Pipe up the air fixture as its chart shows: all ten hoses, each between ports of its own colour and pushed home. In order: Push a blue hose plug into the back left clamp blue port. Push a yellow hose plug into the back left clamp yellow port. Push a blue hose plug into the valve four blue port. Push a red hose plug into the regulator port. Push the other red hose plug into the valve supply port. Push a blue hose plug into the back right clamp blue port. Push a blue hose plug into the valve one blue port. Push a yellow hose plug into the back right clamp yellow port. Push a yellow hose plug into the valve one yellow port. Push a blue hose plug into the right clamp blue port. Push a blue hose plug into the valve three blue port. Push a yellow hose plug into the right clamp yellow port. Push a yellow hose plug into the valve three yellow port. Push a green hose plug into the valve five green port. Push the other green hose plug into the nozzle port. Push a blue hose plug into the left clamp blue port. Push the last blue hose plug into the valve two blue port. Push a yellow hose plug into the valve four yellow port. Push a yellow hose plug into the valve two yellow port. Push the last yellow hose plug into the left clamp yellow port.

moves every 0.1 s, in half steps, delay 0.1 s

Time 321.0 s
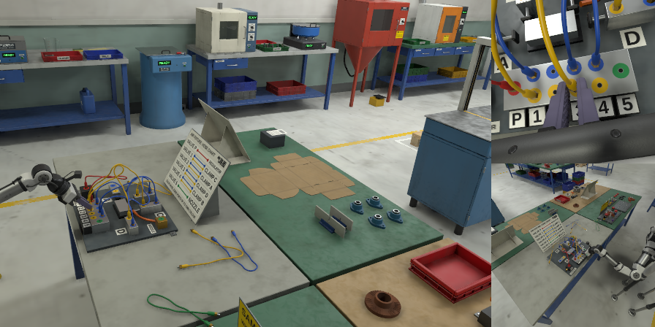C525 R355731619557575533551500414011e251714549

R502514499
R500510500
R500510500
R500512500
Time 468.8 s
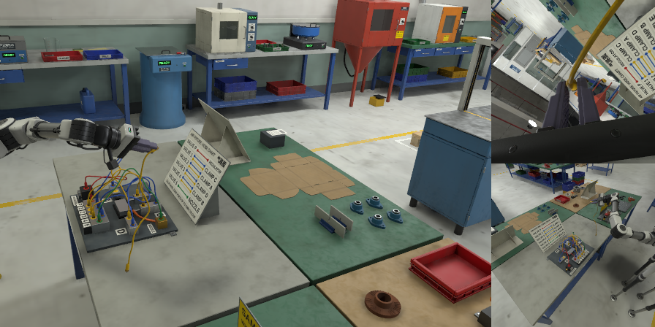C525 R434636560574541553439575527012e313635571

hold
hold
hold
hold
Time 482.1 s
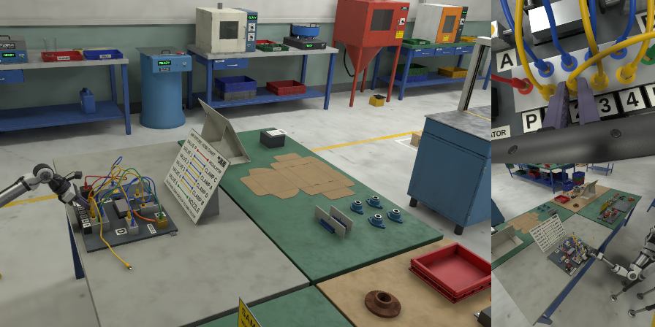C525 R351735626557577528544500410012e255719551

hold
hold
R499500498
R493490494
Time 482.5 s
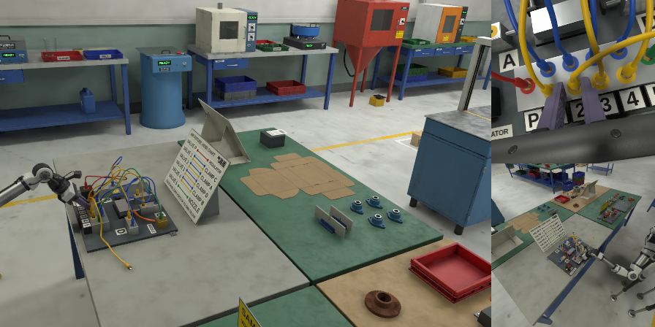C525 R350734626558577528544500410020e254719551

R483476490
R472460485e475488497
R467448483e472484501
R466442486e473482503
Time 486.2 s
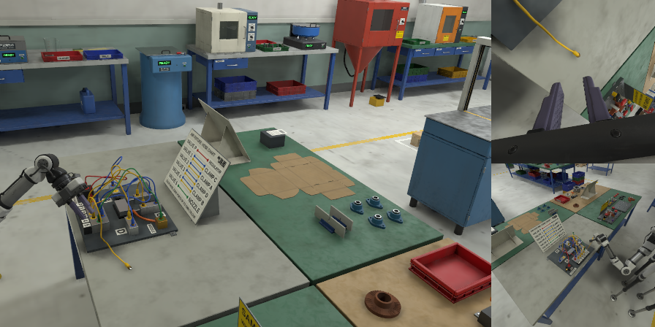C525 R372711570563572472578443526027e271722553

R536512478468482511500e524498505
R537514480469482513500
R537516485469484513496
R538518488469484513497
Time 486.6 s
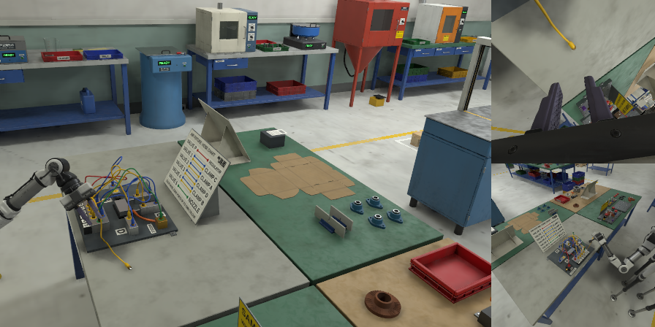C525 R379714566561571463578458547030e277722554

R540522492469484513500
R539526490468484516507
R541530489468484517500
R546536490470486517500
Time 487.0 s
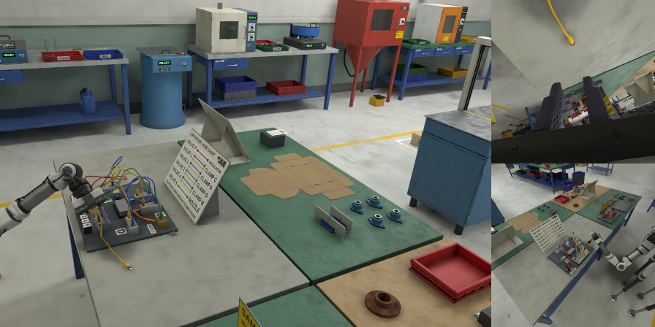C525 R388719564558567454575479563027e283722554

R553548487472486516500
R557562481475488517500e536504494
R553580476483492511500e530510488
R546588475492496506505
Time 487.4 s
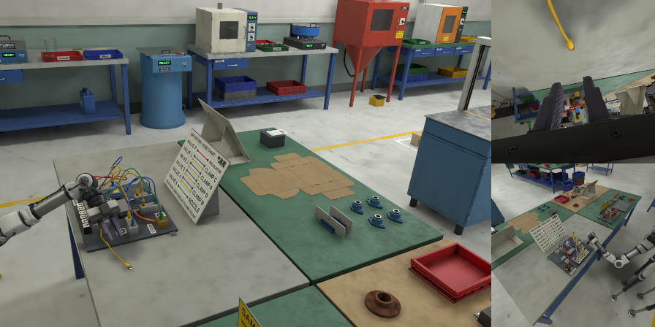C525 R400733560554564446571499571027e291723553

R532576478
R520554485
R508526494
R504510498500498500505
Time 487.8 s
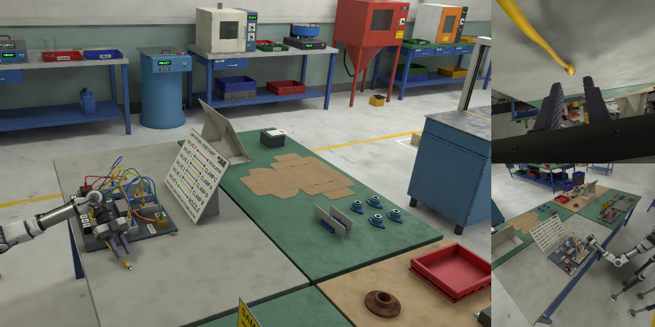C525 R403743557555564446570500571032e293726550

R500500500500498500497
hold
hold
hold
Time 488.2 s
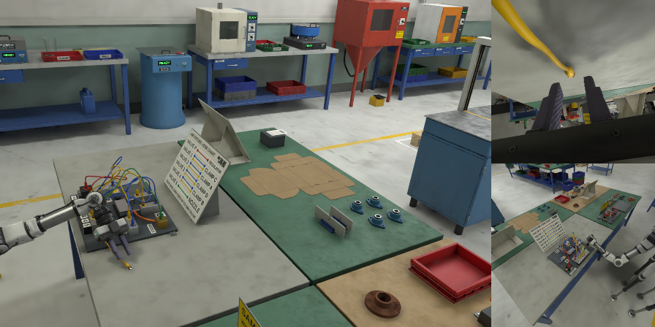C525 R403743557555564447570500572029e293726549

hold
R502506495500502500494
R503510492
R507516486
R511520485500502500500
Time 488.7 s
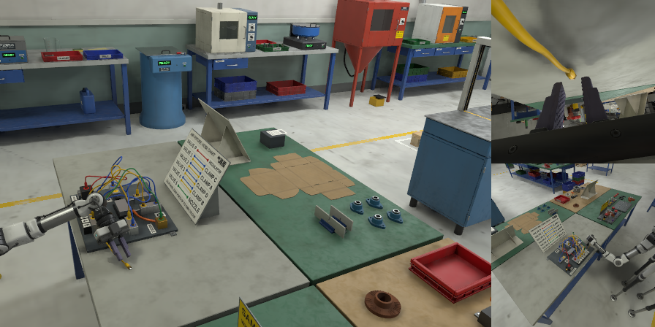C525 R404744556554564446570500571023e293727548

R512522482
R512522482
R509518485
R507514491
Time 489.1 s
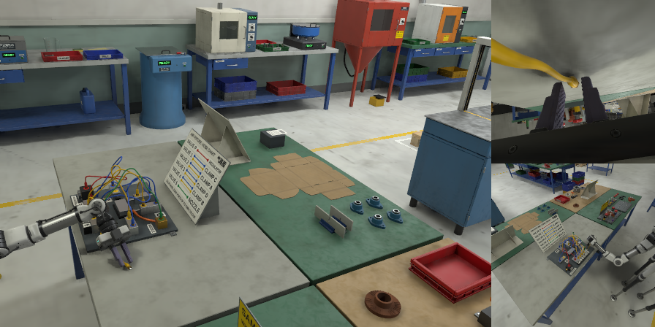C525 R407749552554564446571500570023e295728547

R503508497
hold
hold
R501504497501500502478
hold
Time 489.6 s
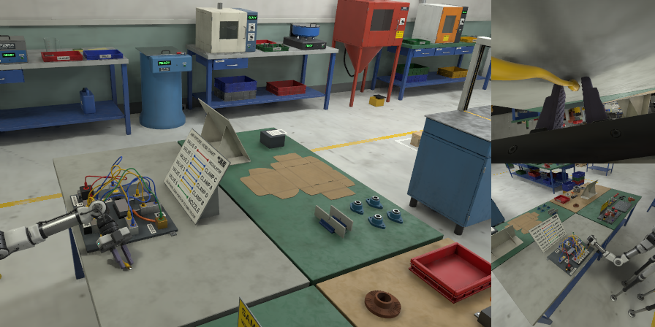C525 R407749552554565446571500571022e295728546

hold
R501504497500500500500
hold
hold
R495482504
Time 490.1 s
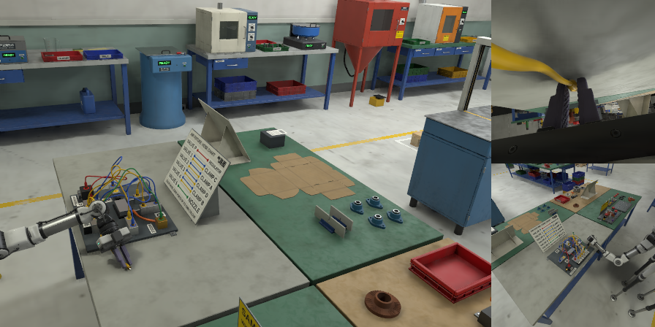C525 R407749552554564446571500571012e295729546

R489458511500500500500e492488516
R481428521503498497500e485480526
R472412527505500496500
R461404531510502492500
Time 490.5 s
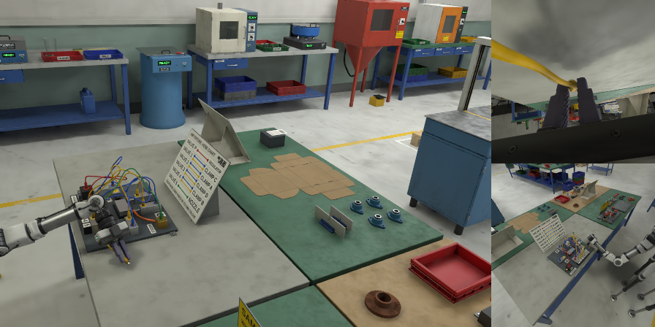C525 R404739554555565447570498571012e292725550

R452410531514508488500
R448424530521512483500
R451440527525516483500
R457454522527518482500e469486515
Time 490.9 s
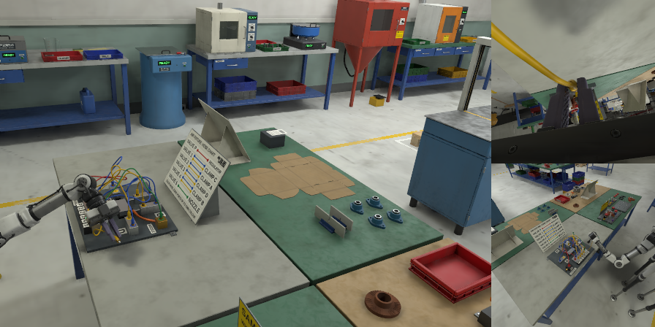C525 R393721561559566453574480564012e287723554

R463462520527520482500
R464468517527520482500
R463470515528520484500
R465472515529520486500
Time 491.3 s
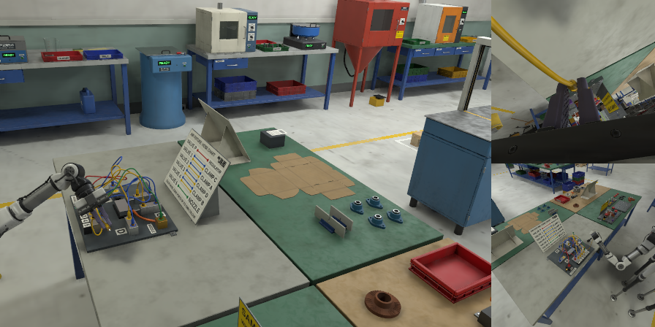C525 R386715564560567457578462550012e281721555

R467474514529520486500
R467476514527520487500
R467480514527522487500
R469480515527522487500
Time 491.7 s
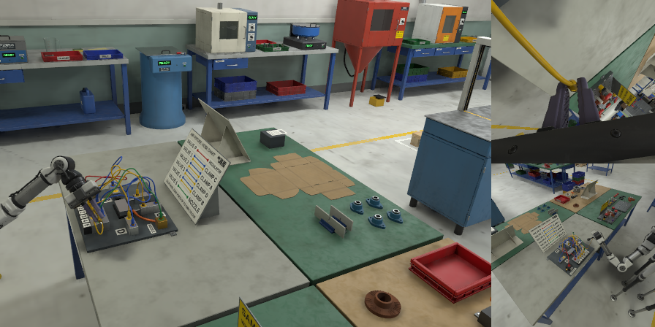C525 R379710567561570462579447530012e277720556

R469480513527522487500
R468480511527522487500
R468482511527524487500e474490506
R469482513528524489500
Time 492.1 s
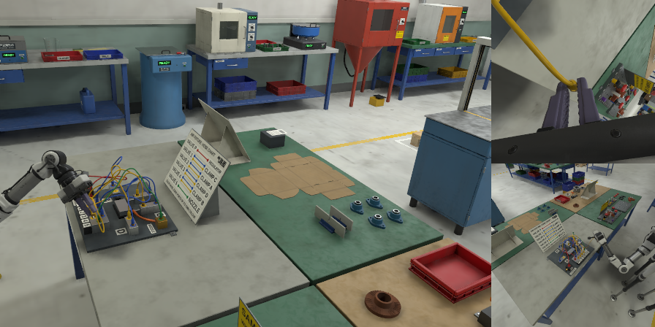C525 R373706570562571466576436506012e272718557

R470482510528524489500
R472482510526522489500
R473486509526524489500
R473488509527524491500
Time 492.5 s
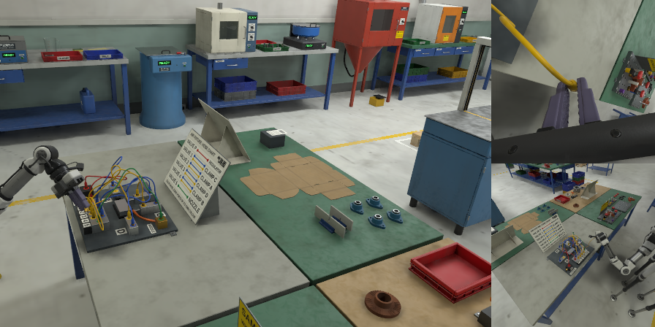C525 R366702572563572470569431478012e268717557

R473490509527524491500
R473490509527524491500
R476490510526526489500
R479492511526526489500
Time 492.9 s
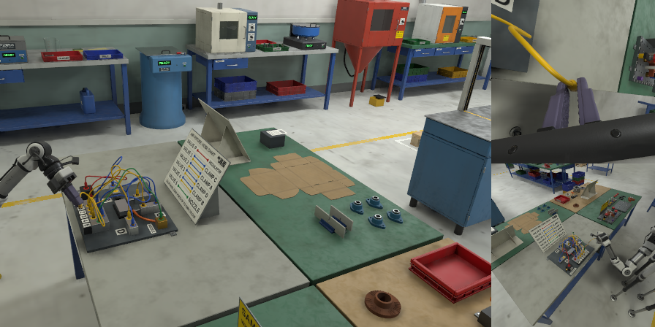C525 R361699574562573473558433454012e265716557

R479494513527526491500
R482498514527526491500
R484500513527526491500e481492501
R485500515525526492500e471484503
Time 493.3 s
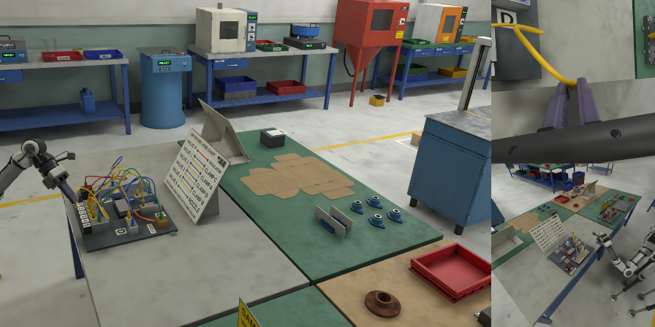C525 R357699577562574475543441432012e262715557

R485500515525526492500e466476506
R485500517525526492500e472480505
R485500517525526492500
R485500517525526492500
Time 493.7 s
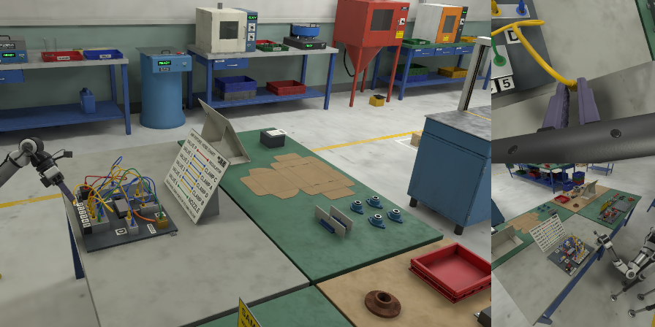C525 R355699579562575476528451418012e257712558

R485500517527526491500
R485502517525526492500
R486500519525528492500
R488500518526528494500
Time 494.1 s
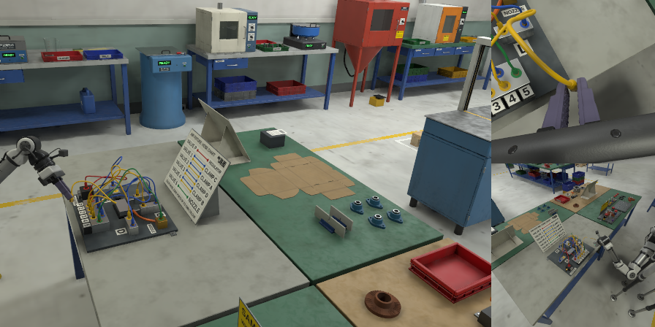C525 R351699583562575478507467406012e256711558

R488500518526526494500
R489500515525526492500
R489500515525528492500
R490500517523528493500e491490504
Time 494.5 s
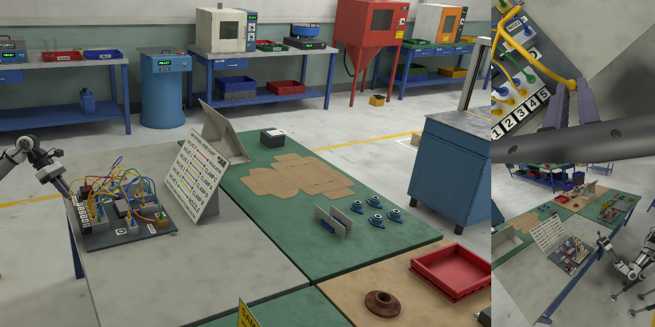C525 R349699586562576480487485402012e255711558

R491500519524526495500
R493500514519522494500
R495500509514516496500
R498500505506508498500
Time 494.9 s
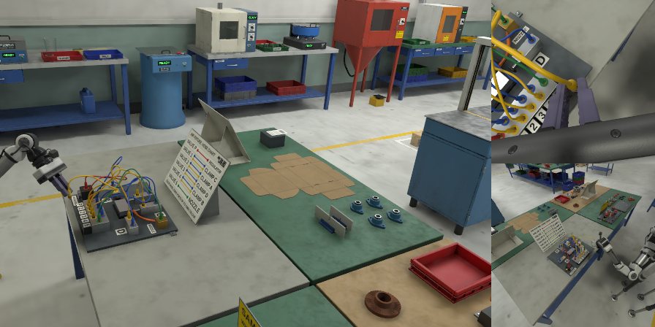C525 R348699589561576480472498404012e253709558

hold
hold
R499500498
hold
B500501500
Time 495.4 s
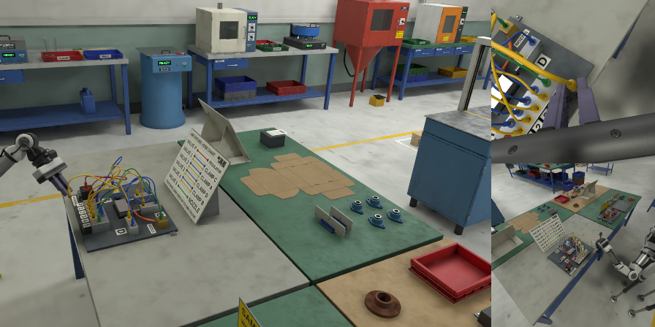C525 R347699589561576480470499405012e253709558

B501504500
B501509500
B502515500
B502520500
